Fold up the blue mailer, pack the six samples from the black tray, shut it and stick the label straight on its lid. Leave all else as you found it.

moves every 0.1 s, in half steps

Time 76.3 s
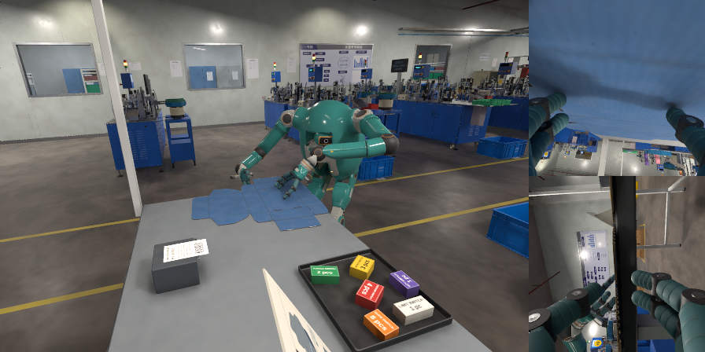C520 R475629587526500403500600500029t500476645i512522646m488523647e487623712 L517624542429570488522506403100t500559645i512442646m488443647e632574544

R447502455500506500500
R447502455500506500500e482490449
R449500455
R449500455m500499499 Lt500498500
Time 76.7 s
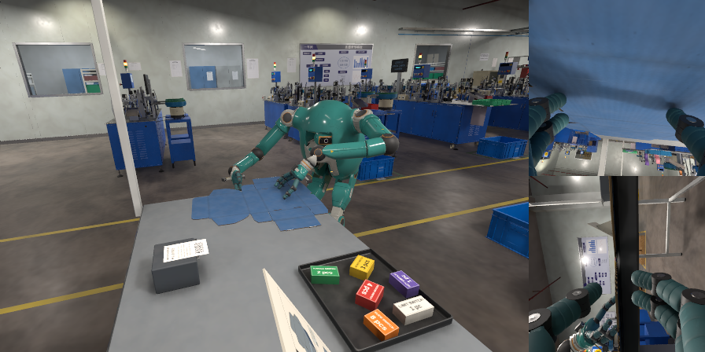C520 R463629577523499403500600499029t500476645i512522646m488523647e483622700 L517624542429570488522506403100t500559645i512442646m488443647e632574544

R450502453t500503500i500498500m500497499
R451502451t500501500i500499500m500499500
R455500449t500503500i500498500m500498500
R453500447t500499500i500501500m500501500 L500518500500500497500
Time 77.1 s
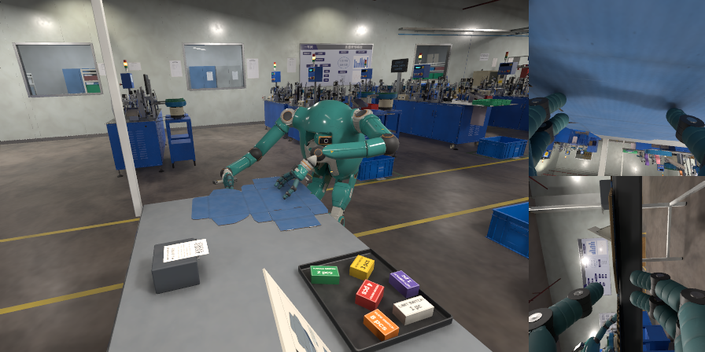C520 R453629567523499403500600499026t500478645i512521646m488521646e481618685 L517624542429570488522507403100t500559645i512442646m488443647e632574544

R454502445t500502500i500498500m500498500 Lt500498501
R456502448t500499501i500500501m500501501 Li500504501
R466500458
R476502471m500501500
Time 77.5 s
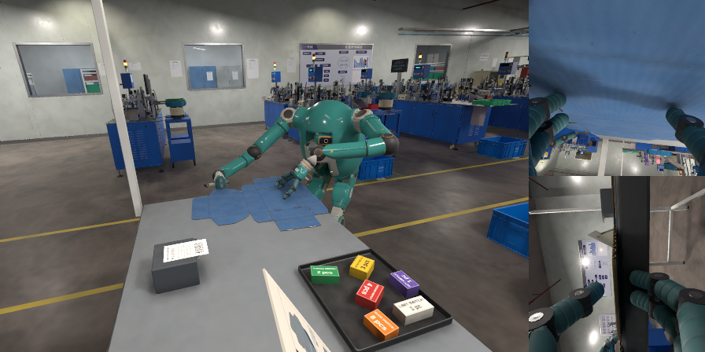C520 R445629556523499403500600499026t500478646i512521647m488521647e480610666 L517624542429570488522506403100t500559645i512441646m488443647e632574544

R485504484
hold
Rm500502501
R501500494m500503502
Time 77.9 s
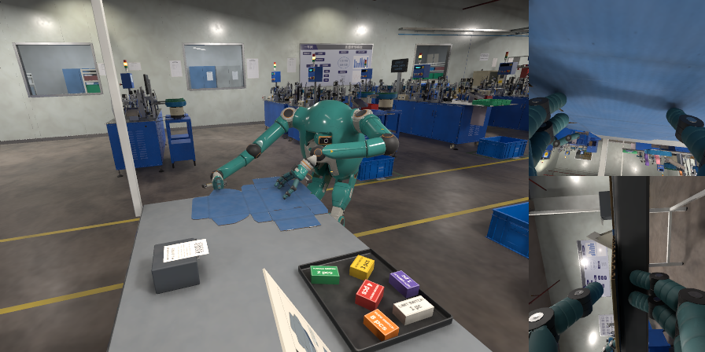C520 R443629555523500403500600500025t500478646i512521647m488519645e480607662 L517624542429570488522506403100t500560645i512442646m488443647e632574544

hold
Ri500500499m500504502
R501498494498500501500
R500492497499502508500
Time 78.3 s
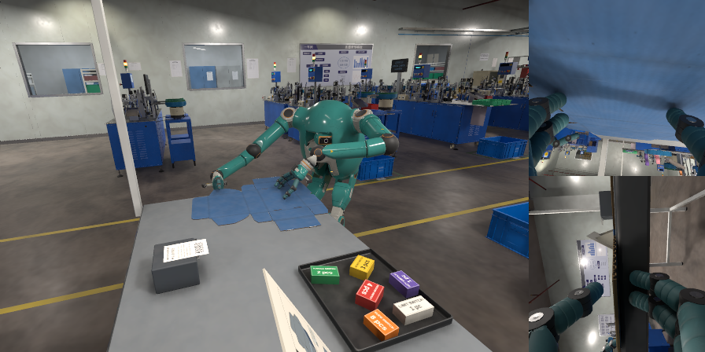C520 R443629555523500403499600500026t500478646i512521646m488520646e480607663 L517624542429570488522506403100t500560645i512442646m488443647e632574544

R498482501496502515500m500504502 Lt500497501i500504502
R501472502494502519500m500503502
R503466500494502522500i500500501
R504464499494500522500 L500520500
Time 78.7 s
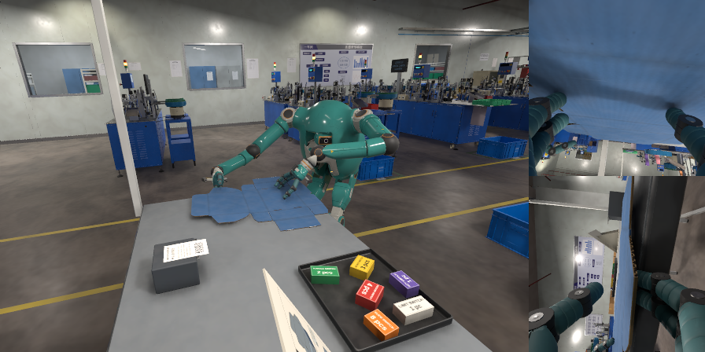C520 R443622556522500402484599497029t500478646i512522647m488525648e478609668 L517624542429570489522507403100t500559646i512442647m488443647e633574544

R508464497496500521500m500499500 Lt500498500i500504501
R509468496496500521500m500498499
R509470496496500521500m500497499 L500518500
R511470494494500522500i500497499e491496514 Li500504500
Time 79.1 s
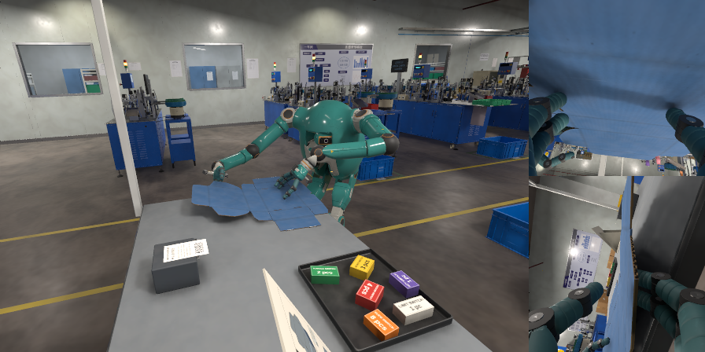C520 R445616555522500402470595494028t500478646i512523647m488523647e477609672 L517624542429570489522507403100t500559645i512442647m488443647e633574544

R514468495494500522500 L500520500
R515470496494500519500m500499499
R513470498496500521500i500497499m500499499 L500518500
R514472499494500522500 Li500505501
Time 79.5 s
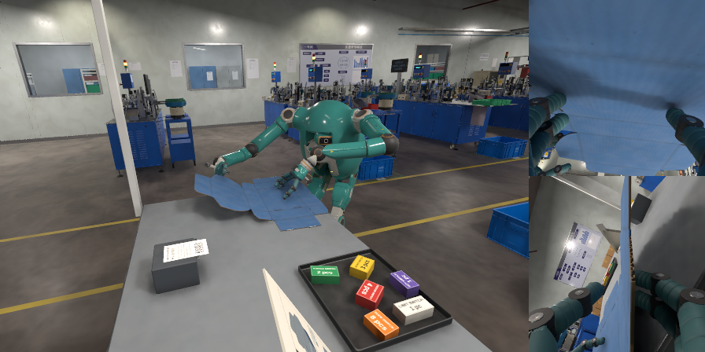C520 R448608555521500402453588490027t500478646i512522647m488522647e475609675 L517624542429570488522506403100t500559645i512442646m488443647e632574544

R516472501494500522500i500497499
R517472502496500521500m500499500
R520472503496498521500
R520474503496498521500m500498500
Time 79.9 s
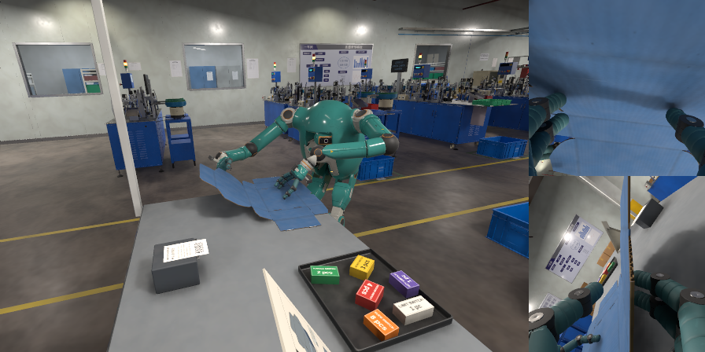C520 R452602556522500402440579487027t500478646i512522646m488522647e474608679 L517624542429570488522506403100t500559645i512442646m488443647e632574544

R521476502496500521500
R522476503496500521500i500497500
R522476503494500522500
R524478502494500522500
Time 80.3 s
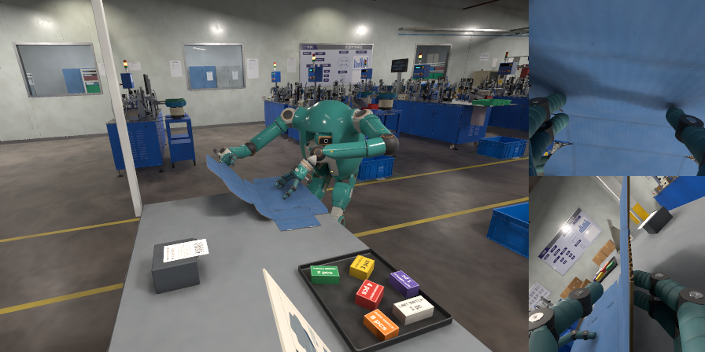C520 R457597557521500402428568484026t500478646i512521647m488521647e473608682 L517624542429570488522506403100t500559645i512442646m488443647e632574544

R525478504496498521500
R525480504496498521500
R527482502496500521500
R528482504496500521500 Lt500497501
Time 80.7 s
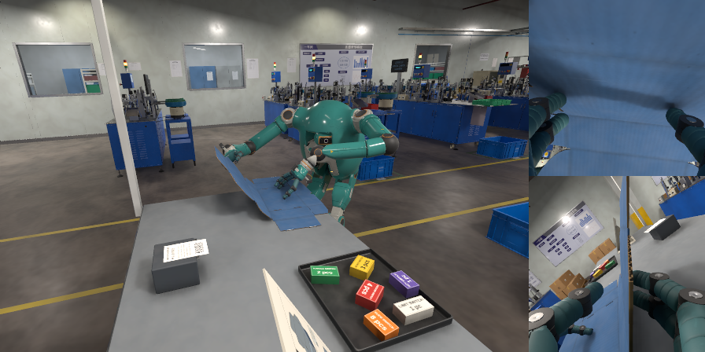C520 R463592558521500402418555482026t500478646i512521647m488521647e472607685 L517624542429570488522506403100t500559645i512442646m488443647e632574544

R529484506496500521500
R529486506496500521500
R528488504496500521500 Li500506501
R517492502497498512500
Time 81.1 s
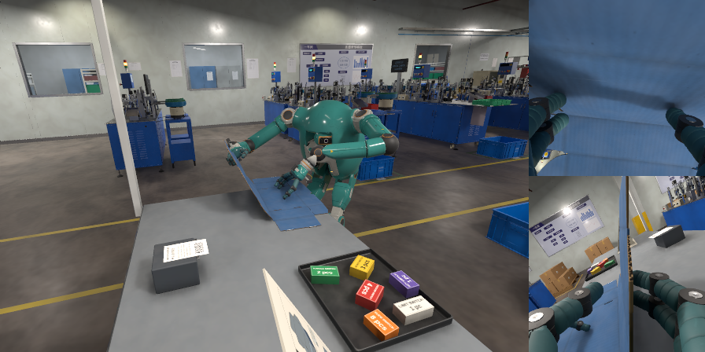C520 R469589560521500402411541480026t500478646i512521647m488521647e470605688 L517624542429570488523506403100t500559646i512442646m488443647e632574544

hold
R500502497500500500500m500499499
Ri500498499 Lt500497500
hold
hold
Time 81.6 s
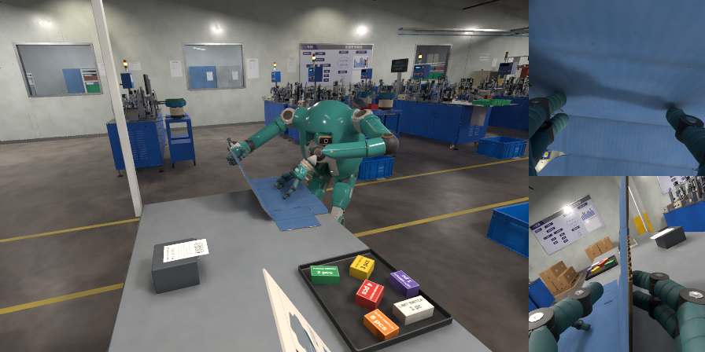C520 R469589560522500402411540480026t500478646i512521646m488521646e470605688 L517624542429570488522506403100t500559645i512442646m488443647e632574544

hold
Ri500499500
hold
Rm500500501
Lt500497501
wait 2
R511496502499500508500
R522490506498500517500e488484514
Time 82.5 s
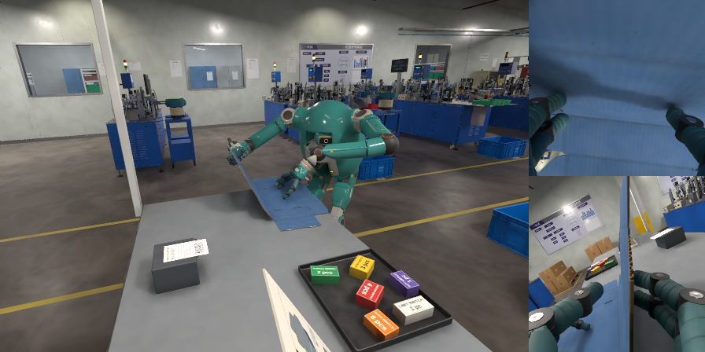C520 R470588560522500402410538480027t500478646i512521647m488522647e470604689 L517624542429570488522506403100t500559645i512442646m488443647e632574544

R529490508497498520500e486480515
R529490508497498520500m500499499
R529490506494500519500
R529492506494500519500
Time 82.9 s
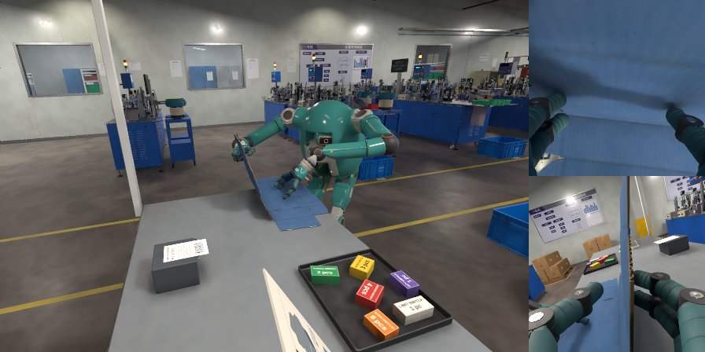C520 R475586562522500402406526479027t500478646i512522647m488522647e467600692 L517624542429570488522506403100t500559646i512442646m488443647e632574544

R529494506496500521500
R529496506497500520500m500498499
R532498506496498518500e496492505 Li500506502
R531498505494498519500i500497499e508518501
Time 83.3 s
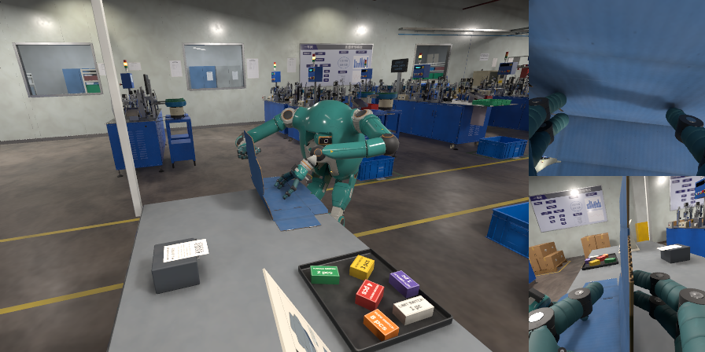C520 R483585563522500403403509478027t500478646i512522647m488521646e465596694 L517624542429570488522506403100t500559646i512442646m488443647e632574544

R531500505496500521500
R529502506497500520500m500499500
R529502506496500518500
R529502506494500519500 Li500506501
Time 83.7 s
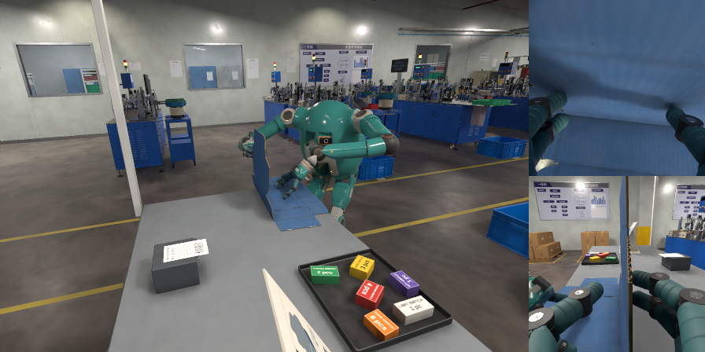C520 R489585565522500403403494478026t500478646i512521646m488521646e468602694 L517624542429570489522507403100t500559646i512442647m488443647e632574544

R529504506496500521500 Lt500496500
R528504507496500518500
R517504502497500510500 Li500506500
R506502501
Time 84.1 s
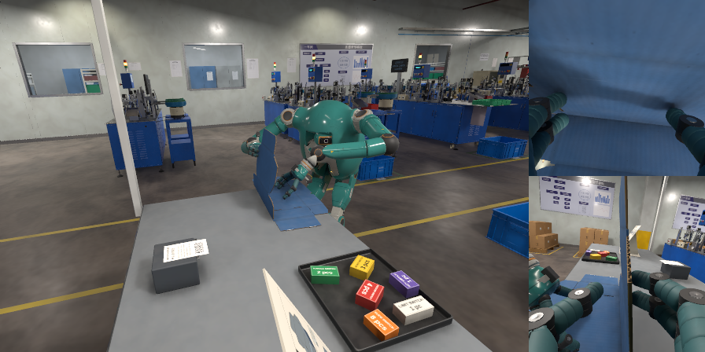C520 R495585566522500402404481478026t500478646i512521646m488521646e471607694 L517624542429570489522507403100t500559645i512442647m488443647e632574544

hold
Rm500499501
Lt500497501i500507501
Ri500499500
Rm500499500
hold
Rm500499499 Lt500496501
hold
Li500507502
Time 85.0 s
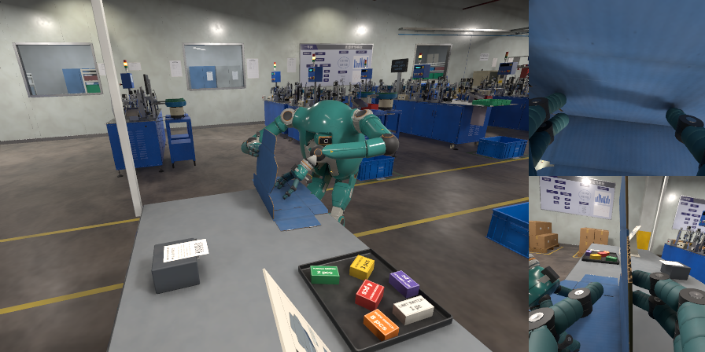C520 R495585566522500402404481478026t500478646i512521647m488521647e471607694 L517624542429570488523506403100t500559645i512442646m488443647e632574544

hold
R498500497t500496500i500502500m500503500
R492500496502500496500t500491499i500509499m500510499
R486500495502500493500t500497499i500504499m500505499
R484500495503500490500t500491500i500512499m500510500
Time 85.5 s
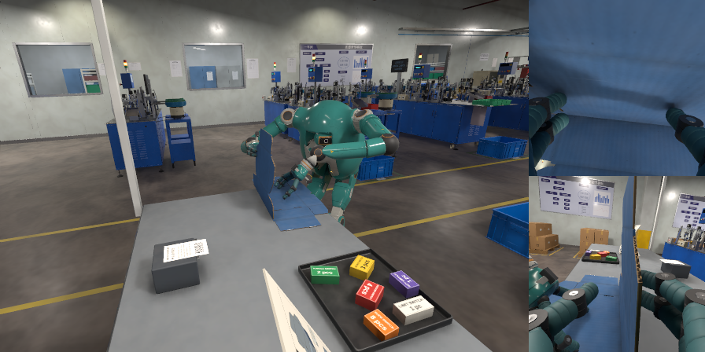C520 R493585566522500402404484478038t500472645i512528646m488527646e470606694 L517624542429570489522507403100t500559646i512442647m488443647e632574544

R484500495503500490500t500496500i500507499m500504500
R484500495503500490500t500488500i500516499m500511500
R484500495503500490500t500496500i500508500m500504500 Li500507501
R484498495503500490500t500489500i500511500m500512500
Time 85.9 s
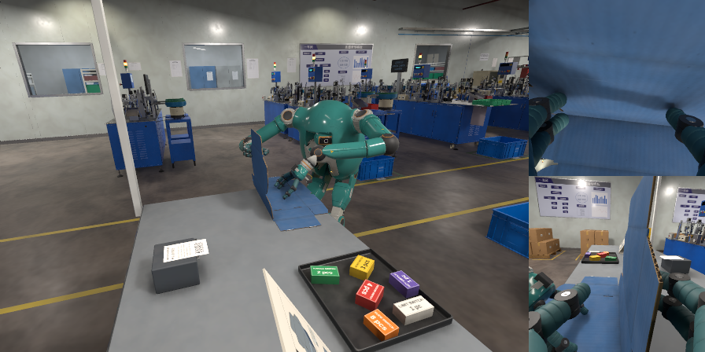C520 R490585565522500402403492478058t500463645i512541646m488537646e468603694 L517624542429570489522507403100t500559646i512442647m488443647e632574544

R484498495501500492500t500484500i500512501m500520500
R489500496501500494500t500479500i500516501m500528499
Rt500484500i500514500m500518499
Ri500510500m500506500 L502520499
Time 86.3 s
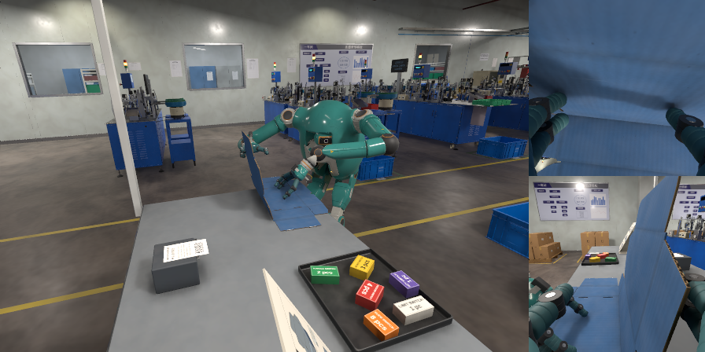C520 R488585564522500402403496478097t500444646i512557647m488561646e467601694 L517624542429570489522507403100t500559646i512442647m488443647e632574544

Ri500506500m500498501
Rm500497501
Ri500499500
hold
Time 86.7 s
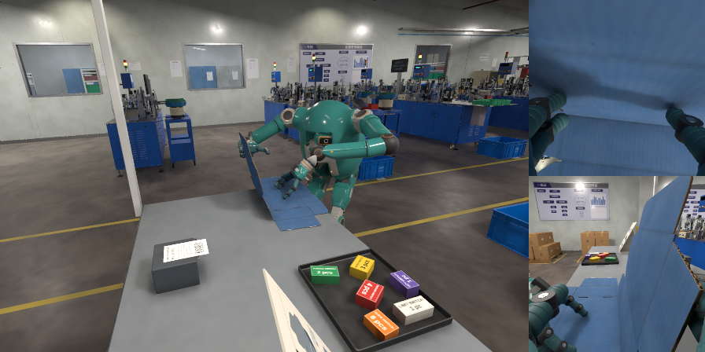C520 R488585564522500402403496478103t500441646i512564646m488559647e467601694 L517624542429570488522507403100t500559646i512442647m488443647e632574544

Ri500496500 Lt500497501
Ri500496501
Ri500495501
hold
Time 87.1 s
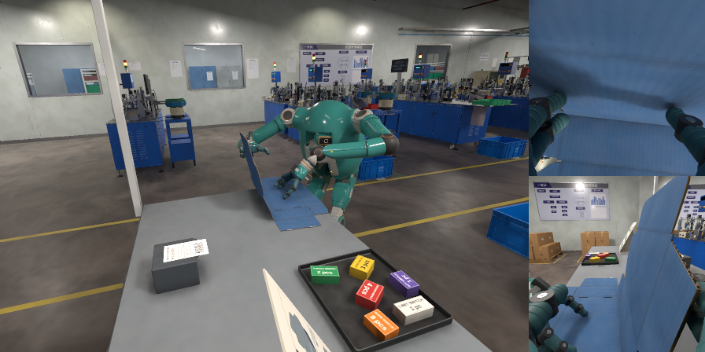C520 R488585564522500402403496478102t500441646i512561646m488559647e467601694 L517624542429570488522506403100t500559646i512442647m488443647e632574544

Ri500495500
R502502499t500503500i500499500m500497500
R513502500499500508500t500510500i500501500m500489500
R527504502496500515500t500510500
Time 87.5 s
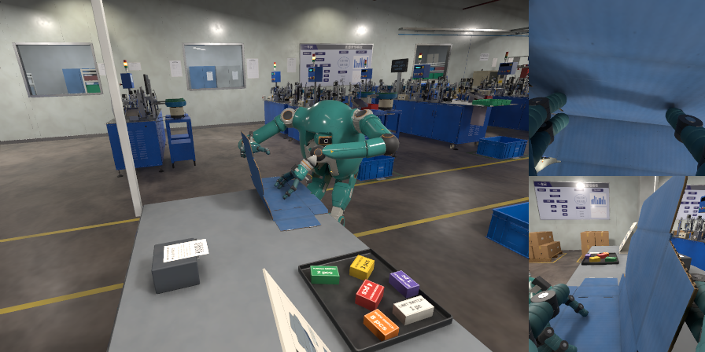C520 R489585564522500403403493478097t500444646i512560646m488556647e468602694 L517624542429570488522506403100t500559646i512442647m488443647e632574544

R531504505494500519500t500508500m500489500
R531504505496500521500t500505500m500504500 Li500507500
R529506506497500520500t500504500 Lt500498500
R529508506496500518500t500504500
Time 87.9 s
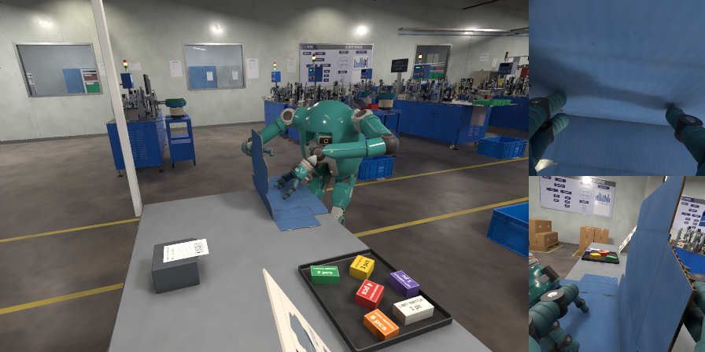C520 R496586566522501402405478478088t500453646i512561647m488555647e471608693 L517624542429570488523506403100t500559646i512442646m488443647e632575544

R530508503494500519500t500504500
R528510504496500521500t500505500
R529512506496500521500
R528514504496500521500 Li500508502
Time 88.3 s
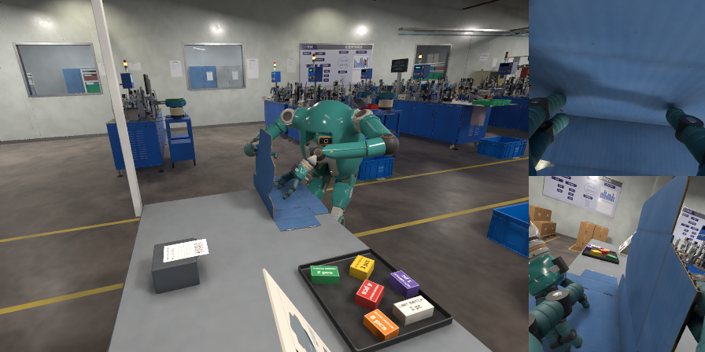C520 R502587567522500402409464480084t500458646i512562646m488557647e475612693 L517624542429570488523506403100t500559645i512442646m488443647e632575544

R528514504496498521500
R526514505497498520500
R526516505496500518500
R528518504494500519500t500490500
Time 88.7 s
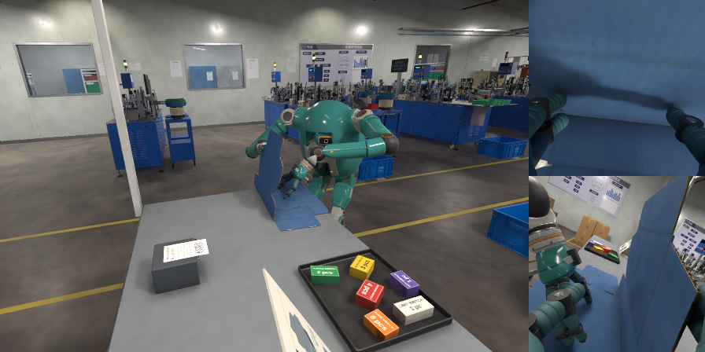C520 R508590569522500402415450481083t500459646i512562646m488557647e477616694 L517624542429570488522506403100t500559645i512442646m488443647e632575544

R526518505496500521500t500496500i500493501m500495500 Li500507502
R524518505497500520500t500508499i500486502m500487501
R524520505497500520500t500522497i500478502m500479500
R522522503496500518500t500522497i500480501m500481500
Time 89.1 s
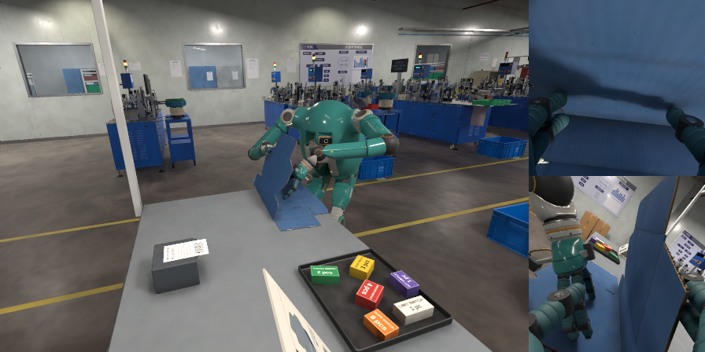C520 R514594570522500402424437483069t500463645i512551648m488547647e480619694 L517624542429570489522507403100t500559645i512442647m488443647e633574544

R513516500498500511500t500517496i500482499m500483498 Li500507501
Rt500521493i500476495m500477495
Rt500520493i500477494m500477494
Rt500518495i500480495m500479495
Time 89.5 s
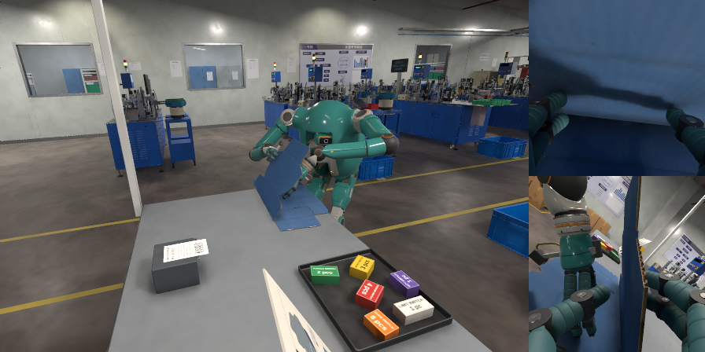C520 R515596570522500402427433483019t500488638i512525645m488524644e482620695 L517624542429570489522507403100t500559645i512442647m488443647e633574544

Rt500512498i500486497m500484497
Rt500509499i500490498m500488498
Rt500480509i500505504m500507505
Rt500475510i500508505m500509505
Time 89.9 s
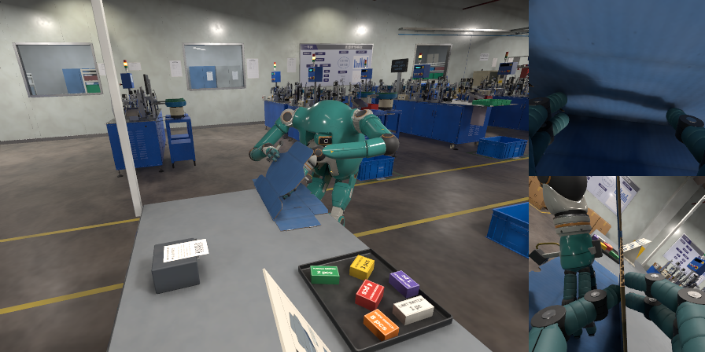C520 R515596571522500402427433483002t500496639i512515643m488514644e482620695 L517624542429570489522507403100t500560645i512442647m488443647e633574544

Rt500474508i500508504m500510504 L502520499i500506501
Rt500491502i500504502m500505502
Rt500501499m500500499
Rt500505499m500498499
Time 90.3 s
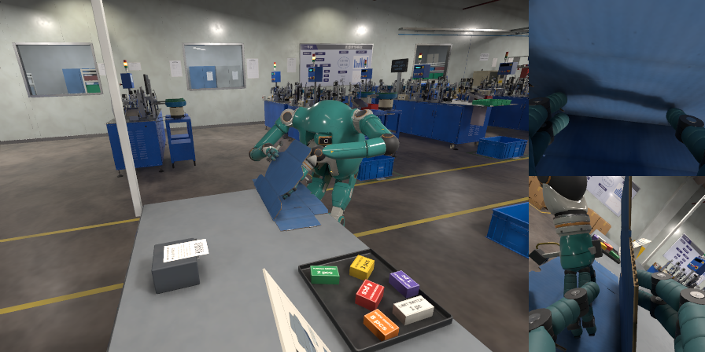C520 R515596570522500402427433483032t500474646i512523647m488523648e482620695 L517624542429570489522507403100t500559645i512442647m488443647e633574544

Ri500499500 Lt500497501
Li500506500
R499500498i500498500
R489492496501500492500i500498499m500498499
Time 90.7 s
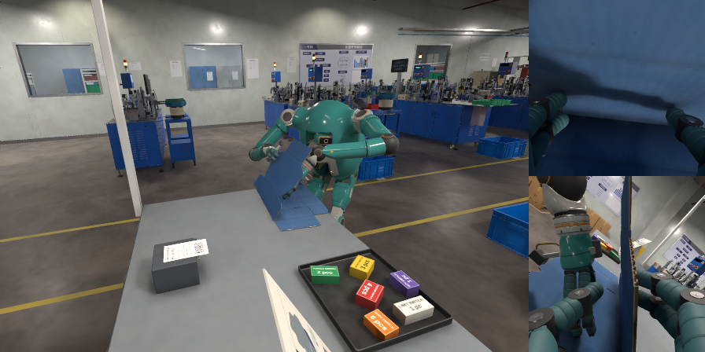C520 R515596570522500402427433483028t500478646i512523648m488523647e482620695 L517624542429570488522506403100t500559646i512442646m488443647e632575544

R478484491502500483500i500497499 Li500506501
R474482489504498479500m500499500
R473484490504498479500
R471484492504500479500
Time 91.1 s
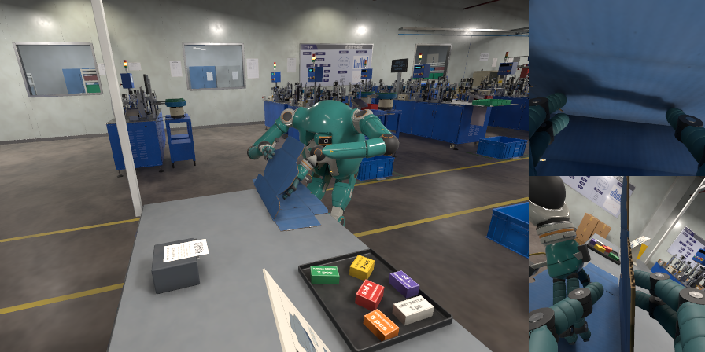C520 R511592569523500403419445481026t500478646i512521647m488521647e478617694 L517624542429570488523506403100t500559646i512442646m488443647e632575544

R471484492506500478500
R471486492506500478500
R471488492504500479500t500497500i500502500m500503500
R470488493504500479500i500503499e483478500 Lt500498500i500506502
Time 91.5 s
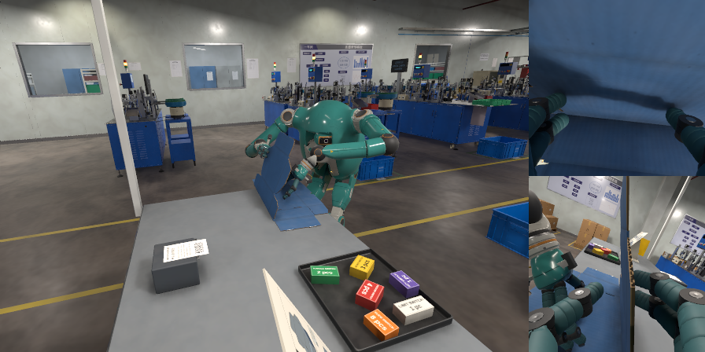C520 R505588567523500403411459479027t500477646i512522647m488522647e475613693 L517624542429570488523506403100t500559646i512442646m488443647e632575544

R467490492504500479500t500497500i500503499m500503500e481476502
R468490491504500479500t500494500i500507499m500506500e483478500
R467492492504502479500t500496500i500505500m500504500e486478501
R467494492504500479500t500491500i500511500m500509500e486478501
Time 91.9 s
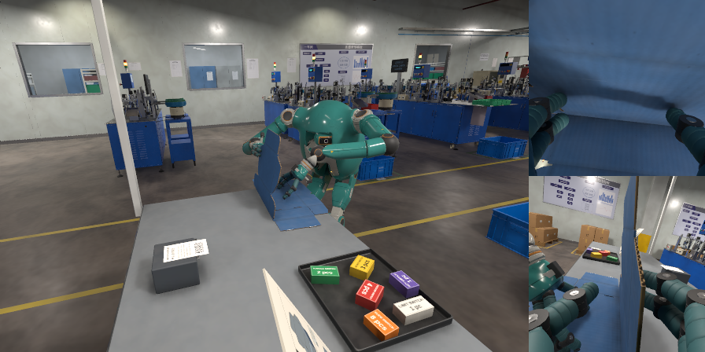C520 R498586566522500403406474479039t500472646i512528646m488527647e471608693 L517624542429570489522507403100t500559645i512442647m488443647e633574544

R468494491504500479500t500497500i500506500m500503500e486478501
R468496491506500478500t500490500i500510500m500510500e484476499
R467498489506500478500t500496500i500502501m500504500 Li500506501
R467500489504500479500t500489500i500508501m500512500 Lt500498501
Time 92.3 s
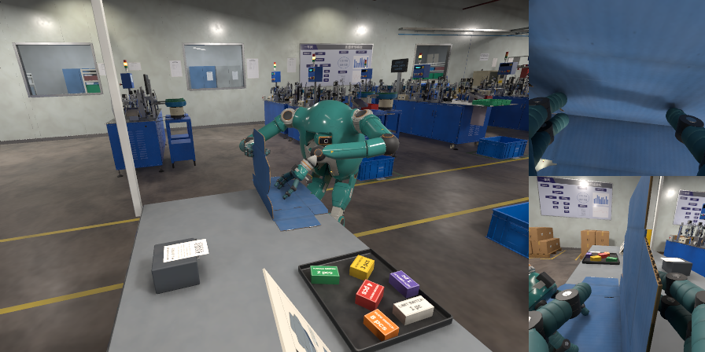C520 R491585564523500403403491478055t500464646i512538646m488535647e468603693 L517624542429570489522507403100t500559645i512442647m488443647e633575544

R468498491504500482500m500508499
R478500494504500489500i500505500m500506500
R492502496502500496500
R499502498m500501500
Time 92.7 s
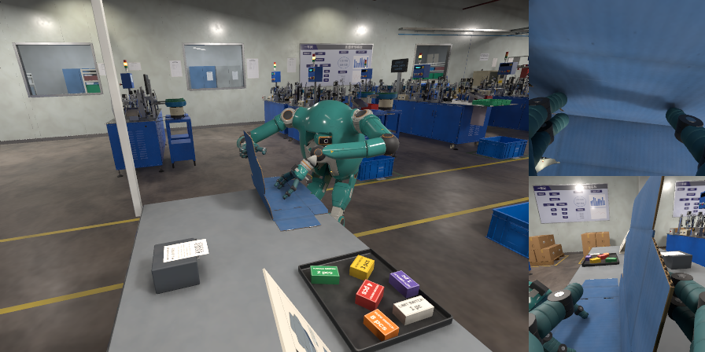C520 R487585563523500403403500477069t500456646i512543647m488543647e466598693 L517624542429570489522507403100t500559646i512442647m488443647e633575544

hold
hold
hold
Li500505500
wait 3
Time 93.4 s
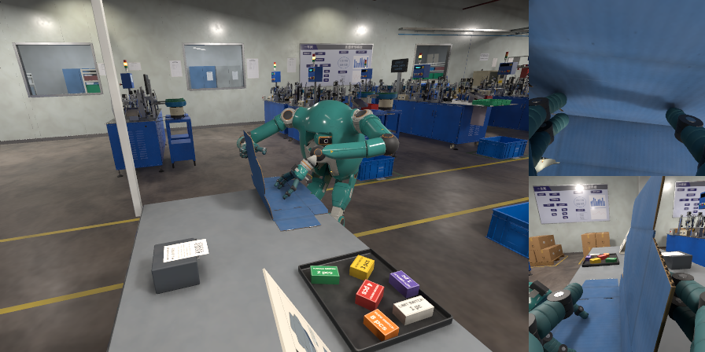C520 R487585563523500403403500477070t500456646i512544647m488543647e466598693 L517624542429570488523506403100t500559646i512442646m488443647e632575544

Lt500499500
hold
Li500505501
hold
Rt500495500i500504500m500505500
Rt500487500i500514499m500513500 Li500505502
Rt500480500i500521499m500521500
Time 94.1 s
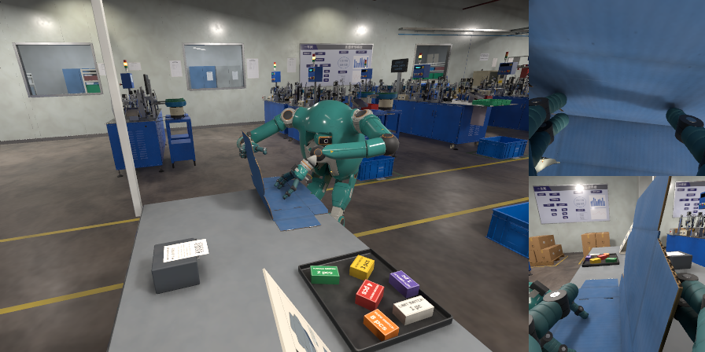C520 R487585563523500403403500477085t500448646i512552647m488551647e466598693 L517624542429570488522506403100t500559645i512442646m488443647e632575544

Rt500475500i500524500m500524500
Rt500480499i500514500m500515500
Rt500489499i500507500m500511499
Rt500495500i500505500
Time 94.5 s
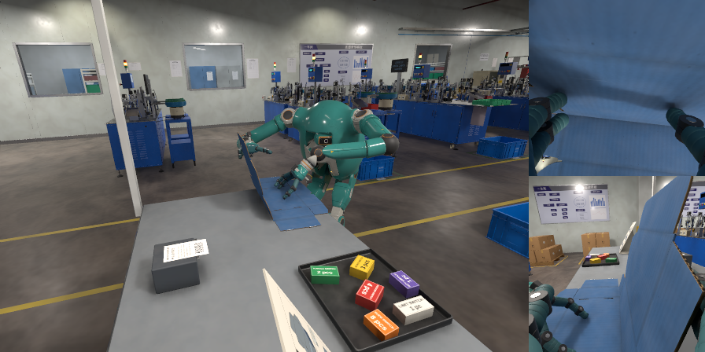C520 R487585563523500403403500477126t500426646i512571647m488572647e466598693 L517624542429570489522507403100t500559645i512442647m488443647e633575544

Rt500498500i500504500
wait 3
Li500504501
hold
hold
Li500504500
hold
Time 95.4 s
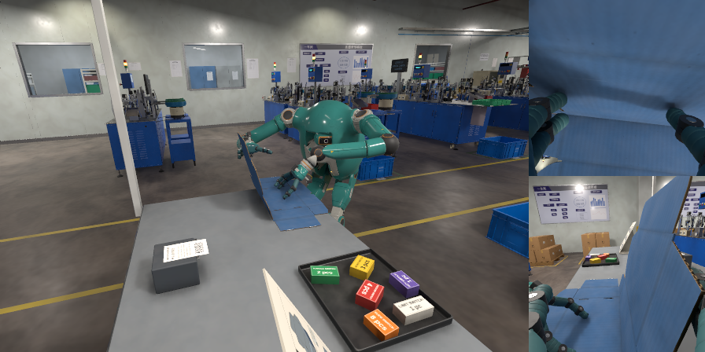C520 R487585563523500403403500477126t500424646i512575646m488574646e466598693 L517624542429570489522507403100t500559645i512442647m488443647e633575544

Ri500499501
hold
Li500504501
Ri500498500
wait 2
